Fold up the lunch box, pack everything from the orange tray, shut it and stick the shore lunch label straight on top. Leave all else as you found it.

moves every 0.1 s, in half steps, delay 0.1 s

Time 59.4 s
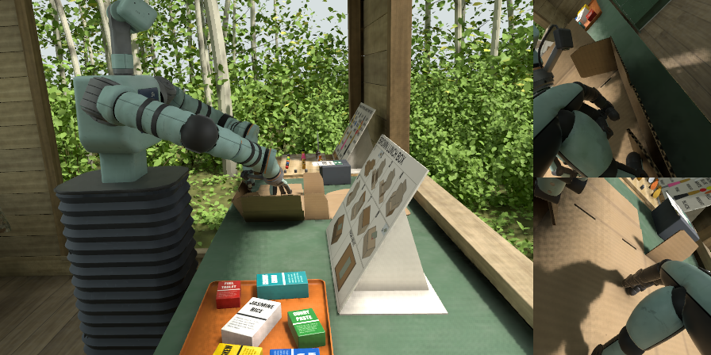C514 R507607583502600503548496588081t513490603i518589604m504589606e459533505 L480598601500600501488499599026t513488591i513433591m505464562e453550692

hold
Lt501501500
L503500503
Rt500503501 L504500504
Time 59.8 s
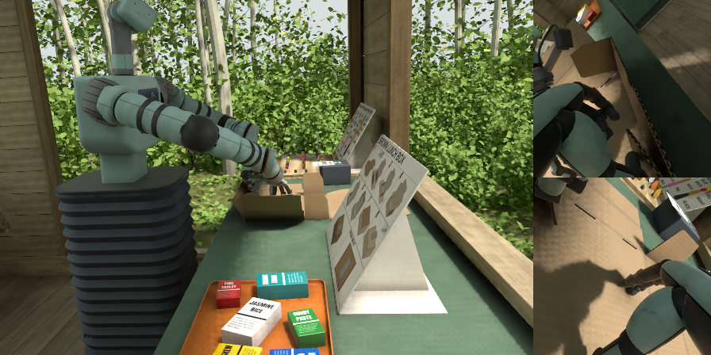C514 R507607583501600503548497588081t513489603i518589604m503589606e459533505 L480598601500600501488499599026t513487590i513433591m505464562e453550692

Rm501507500 L504500504
Rt501504501
L503500503t501501501
Rt501505500m501507499
hold
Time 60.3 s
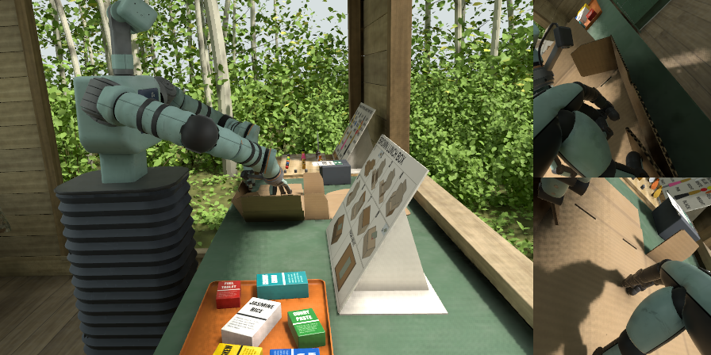C514 R507607583501600503548497588081t513490603i518589604m503589605e459533505 L481598601500600501488499599027t514488590i513433591m505464562e453550692

Lt499500500
hold
L510490510500498500500
L522470520499494499500
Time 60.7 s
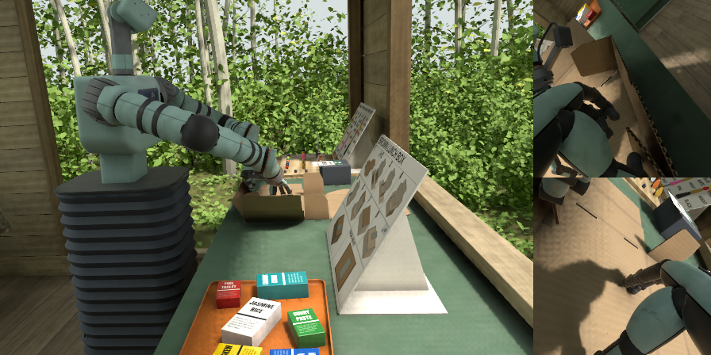C514 R507607582501600502548498588081t513490602i518589604m503591604e459533505 L481598601500600502488498599027t513488591i513433591m505464562e453550692

Rm501506501 L529452533497488500500
Rm501505501 L526440547499478501500
L525448559499476501500
Rt500504501 L532470569496482498500
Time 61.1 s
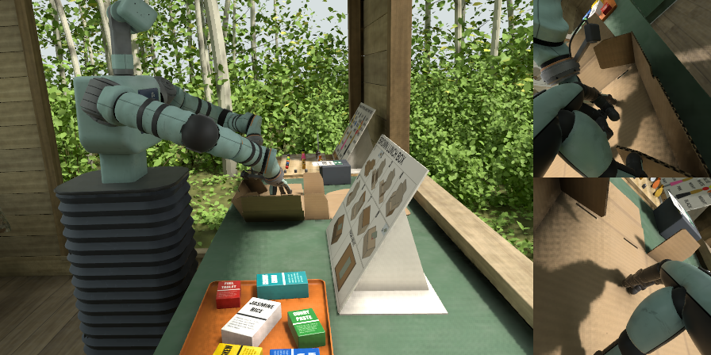C514 R507607582501600502548497588081t513490602i518589604m504590605e459533505 L486588608500600501478499598027t513488591i513433591m505464562e453544698

L543492575492490497500
L554504578486494497500
L560510578482496495500
L560512578483496494500
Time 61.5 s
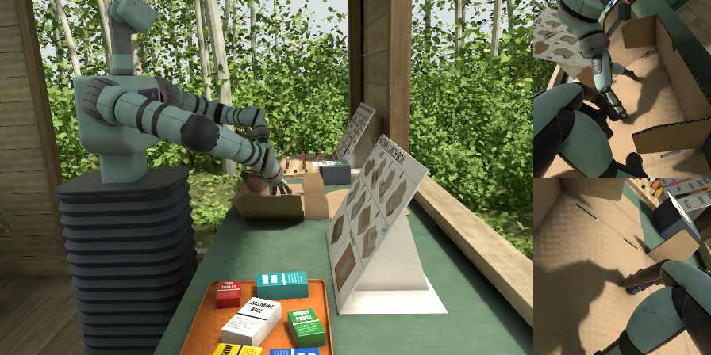C514 R507607583501600503548497588081t513490602i518589604m503590605e459533505 L495585623502600494469506595027t513488591i513433591m505464562e446540708

L552520581486496494500
L540530580489496494500
L529542577492496497500
L523554574493496498500
